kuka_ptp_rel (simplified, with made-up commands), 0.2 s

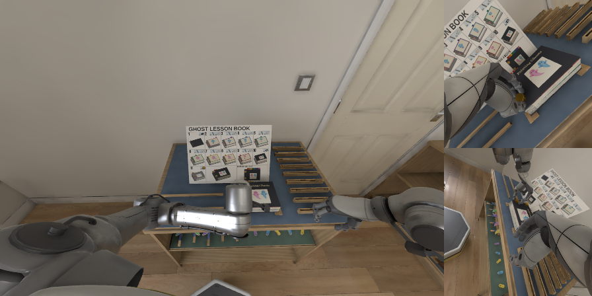R joints 14 69 -23 138 81 -63 -18, 443 -256 938, 0 0 -100, 29 96 0, 41, tips 14 22 134, 26 79 135, 7 79 135, -11 44 71. L joints 30 24 -66 127 0 -109 81, 474 45 868, 0 0 -100, -99 -12 0, 18, tips 16 -33 134, 26 -66 135, 7 -67 135, -11 -44 64. Torso joints 758. Base. Head 18 41. Camera 134 24 1464, 71 23 -66, 31 -95 0

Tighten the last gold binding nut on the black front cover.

R: PTP_REL {A1 0.08, A2 -0.03, A3 -0.04, A4 0.05, A5 -0.05, A6 -0.06, A7 0.12}
R: GRIP(40.5)
L: PTP_REL {A1 0.92, A2 3.61, A3 -0.84, A4 1.90, A5 2.90, A6 5.61, A7 -3.87}
L: GRIP(2.8)
L: SET_ring({ring_x 0.0, ring_y -0.6, ring_z -2.0})
